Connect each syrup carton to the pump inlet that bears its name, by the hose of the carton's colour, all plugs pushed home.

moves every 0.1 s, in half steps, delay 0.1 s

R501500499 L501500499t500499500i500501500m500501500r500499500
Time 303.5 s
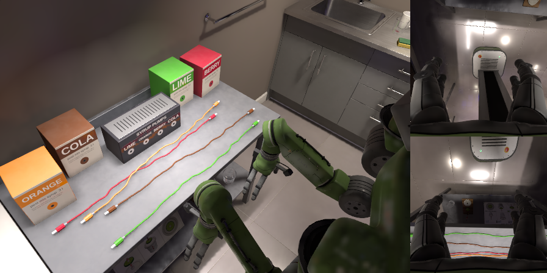C546 R558721406500600500438500422126t518426647i518574647m482574647r482426647e621687371 L511721348500600500562500578126t518574647i518426647m482426647r482574647e558687294

R499502504500504500500t500506500i500494500m500494500r500506500 L501500499500484500500t500494500i500506500m500506500r500494500
R493506513500510500500t500512500i500489500m500489500r500511500 L501500499500458500500t500488500i500512500m500512500r500488500
R487516529499518499500t500511500i500489500m500489500r500511500 L501498499500432500500t500489500i500511500m500511500r500489500
R479524543499526499500t500509499i500490499m500490499r500510499 L500498500500412500500t500491500i500511500m500511500r500489500
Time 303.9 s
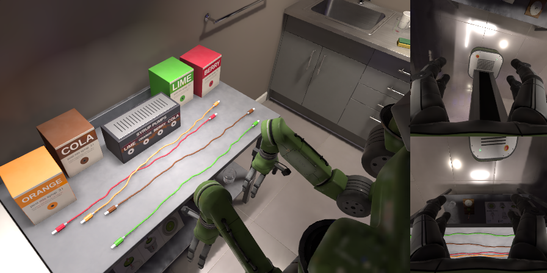C546 R557723408500600500434500425114t518435647i518565647m482565647r482435647e619687372 L511721347500600500545500590113t518565647i518435647m482435647r482565647e558687294

R478528553499532499500t500506500i500489500m500489500r500511500 L500500500500402500500t500494500i500511500m500511500r500489500
R477530557499536499500t500505500i500489500m500489500r500511500 L500500500500398500500t500495500i500511500m500511500r500489500
R482524563499538499500t500505500i500488500m500488500r500512500e464510532 L501500499500398500500t500495500i500511500m500511500r500489500
R494516568501538499500t500507500i500489500m500489500r500511500e471498531 L503498500500398500500t500493500i500511500m500511500r500489500
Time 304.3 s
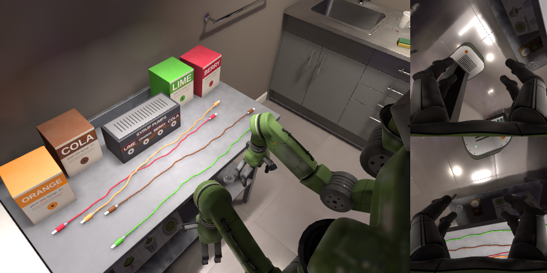C546 R552730422502600497415500447089t518445647i518550647m482550647r482450647e609692380 L510722347500600500464500593089t518555647i518450647m482450647r482550647e558687294

R507508572503538500500t500508500i500489500m500489500r500511500e481494529 L503498500500398500500t500492500i500511500m500511500r500489500
R518502574504538501500t500508500i500488500m500488500r500512500e487496529 L501500499500398500500t500492500i500512500m500512500r500488500
R524498577504538501500t500509500i500488500m500488500r500512500e490494531 L501500499500398500500t500491500i500512500m500512500r500488500
R525498578504540501500t500509500i500488500m500488500r500512500e488496536 L501500499500396500500t500491500i500512500m500512500r500488500
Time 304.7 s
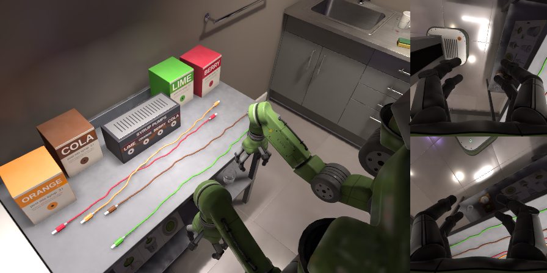C546 R555731438502600497404501473065t518455647i518536647m482536647r482464647e605690387 L510721348500600500409500542065t518545647i518464647m482464647r482536647e558687294

R524498580504538501500t500509500i500489500m500489500r500511500e489498539 L501498499500398500500t500492500i500511500m500511500r500489500
R525498578504538501500t500511500i500495500m500495500r500506500 L501498499500398500500t500489500i500506500m500506500r500494500
R525496578504538501500t500512500i500496500m500496500r500504500 L501500499500398500500t500488500i500504500m500504500r500496500
R524496577503538500500t500502499i500497499m500497499r500503499 L501500499500398500500t500498499i500503499m500503499r500497499
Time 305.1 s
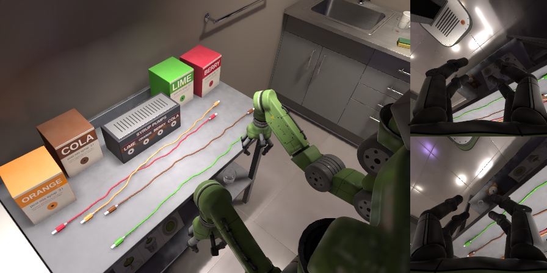C546 R559731453501600499400500498045t518466647i518527647m482527647r482473647e603690393 L510721348500600500403500476044t518534647i518473647m482473647r482527647e558687294

R523496581503538500500t500508497i500484495m500484495r500516495 L501498499500402500500t500491497i500516495m500516495r500484495
R519492589504538501500t500503500i500499500m500499500r500501500 L501498499500410500500t500496500i500501500m500501500r500499500
R516490594506538500500r500496501 L497500500500434500500i500496501m500496501r500504501
R512486599504538498500t500500501i500503501m500503501r500497501 L490502502500464500500t500499501
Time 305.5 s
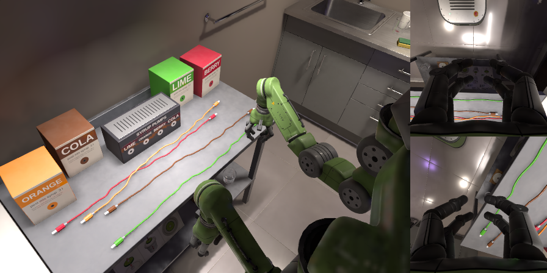C546 R563730472500600500404500526031t518473646i518520645m482520645r482480645e600689406 L510721348499600500440500420029t518526646i518480645m482481645r482520645e558687294

R509486599503536500500t500502501i500503501m500503501r500496501 L479506502500476500500
R509484596504534501500t500502500 L466508504501474501500
R507486578506528500500 L459508506501468501500
R505488554504520501500r500499500 L456510506501464501500
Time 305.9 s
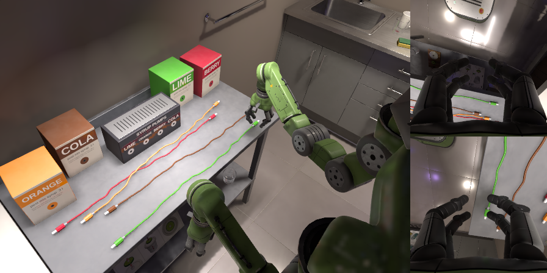C546 R566728493501600500414501551033t518475647i518524647m482524647r482475647e596683423 L505723349499600500459500409034t518525646i518475646m482475646r482525646e556688296

R502494530504512501500i500501500m500501500 L454510506500462503500
L452510504500464503500
R500496497 L450510500500464503500e470508524
L450512495500462503500e471504519
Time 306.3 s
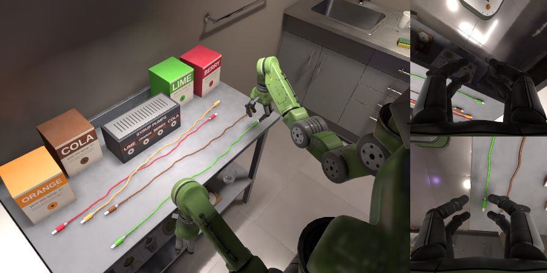C546 R566727499501600502418500557034t518475646i518525647m482525647r482475647e595681429 L493726351498600499489499401034t518525646i518475646m482475646r482525646e548691303

R500496497500500500500 L450512495500462503500e472502515
L449512493502462504500e472500515
L449512490502464504500e472496512
L451508488501464501500e472496512
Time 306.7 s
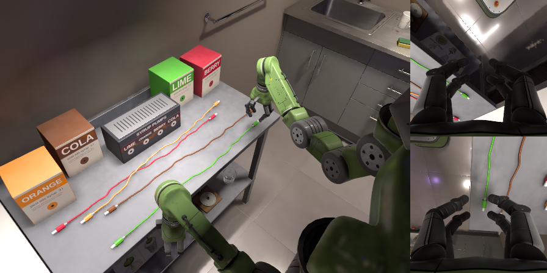C546 R566727499501600501418500557034t518475646i518525647m482525647r482475647e595680429 L482729350497600499518499402034t518525646i518475646m482475646r482525646e542691306

L454502482501464501500e473492508
L458498477501462501500e473494508
L460494476501462501500e472498507
L458494475501464501500e469498507
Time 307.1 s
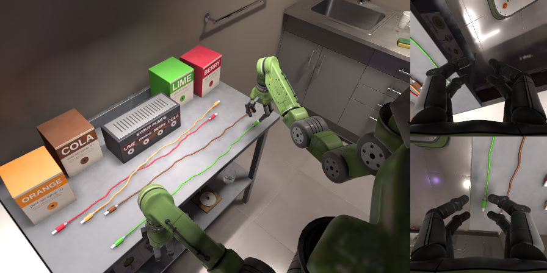C546 R566727499501600502418500557034t518475646i518525647m482525647r482475647e595680429 L472729346498600499545500411034t518525646i518475646m482475646r482525646e536689308

L458492475500464500500e468496508
L458492475500462500500e468490505
L460492476501464501500e469488504
L462494476501466501500e470490502
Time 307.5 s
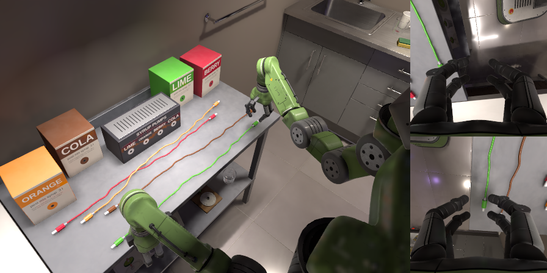C546 R566727499501600502418500557034t518475646i518525647m482525647r482475647e595681429 L464727342499600498565500424034t518525646i518475646m482475646r482525646e531688309

L468496478500472500500
L478494485500480500500
L488496492500490503500
L497498494500496503500
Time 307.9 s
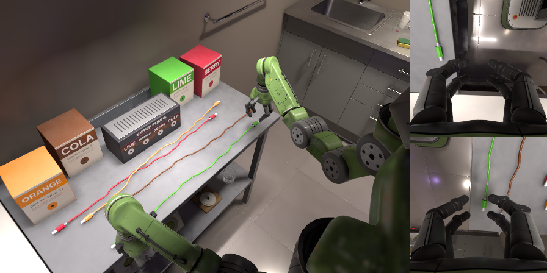C546 R566727499501600502418500557034t518475646i518525647m482525647r482475647e595680429 L457727338499600498578500438034t518525646i518475646m482475646r482525646e525687309

hold
L501498499500500500500
hold
hold
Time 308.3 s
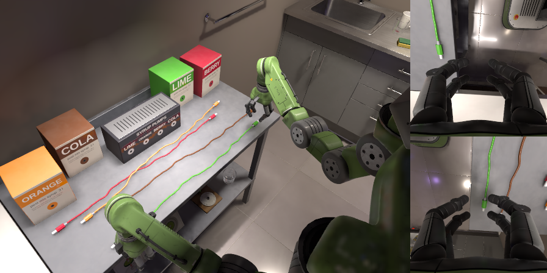C546 R566727499501600502418500557034t518475646i518525647m482525647r482475647e595680429 L457727338499600498579500438034t518525646i518475646m482475646r482525646e525687309

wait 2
R501498496 L503498497
L504498496
hold
R503496497
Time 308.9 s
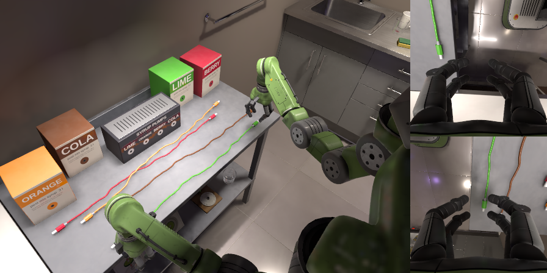C546 R566727499501600502418500557034t518475646i518525647m482525647r482475647e595680429 L457727338499600498579500438034t518525646i518475646m482475646r482525646e526687309

hold
hold
B505501499
B512503498
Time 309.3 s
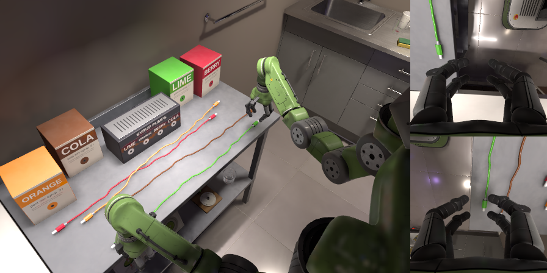C546 R566726499501600502418500557034t518475646i518525647m482525647r482475647e595680429 L457727338499600498579500438034t518525646i518475646m482475646r482525646e525687309

B520505498
B528507497
B535509496
B541510494
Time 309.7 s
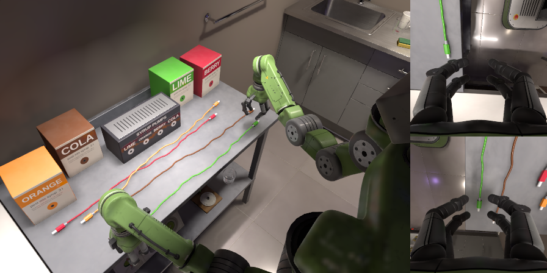C546 R559726503501600502418500558034t518475646i518525647m482525647r482475647e585680434 L449726343498600498578500438034t518525646i518475646m482475646r482525646e514687315

B545511494
B549512494
B551513494
B553513493
